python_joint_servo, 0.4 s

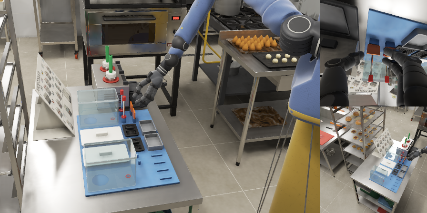R joints 56 129 -115 118 6 -15 11, 210 -909 100, 53 -39 -76, 58 82 -2, 51, tips 0 -38 177, 15 37 178, -15 36 179. Torso joints 835. Base. Camera 1535 -42 1000, -75 -42 -51, -51 86 6
arm.servo_j([0.972, 2.245, -2.010, 2.062, 0.097, -0.258, 0.199])
arm.gripper.move(0.051)
arm.move_thumb(0.000, -0.038, 0.177)
arm.move_index(0.015, 0.037, 0.178)
arm.move_middle(-0.015, 0.036, 0.179)
torso.move(0.835)
base.move(0.000, 0.000, 0.000)

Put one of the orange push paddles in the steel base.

arm.servo_j([0.973, 2.241, -2.010, 2.059, 0.097, -0.258, 0.200])
